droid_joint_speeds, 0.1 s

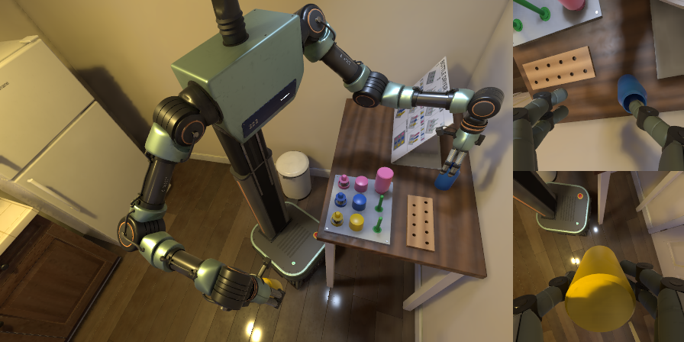R joints -10 52 114 64 -93 10, 369 -354 223, -3 24 -97, 98 18 1, 48, tips 0 -32 145, 12 33 147, -12 33 146. L joints 29 22 70 30 -100 -87, 558 370 190, 2 -17 -98, -15 97 -17, 74, tips 0 46 146, 12 -45 147, -12 -45 147. Torso joints 940. Base. Camera 596 -371 994, -56 30 -77, 68 69 -23

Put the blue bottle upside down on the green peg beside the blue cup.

[-0.02, 0.14, 0.12, -0.42, -0.11, 0.07, 0.74, 0.000, 0.000, 0.000, 0.000, 0.000, 0.000, 0.000, 0.000, 0.000, 0.16, 0.04, -0.21, -0.51, 0.08, -0.08, 0.41, 0.000, 0.000, 0.000, 0.000, 0.000, 0.000, 0.000, 0.000, 0.000, -0.001, 0.000, 0.000, 0.00]
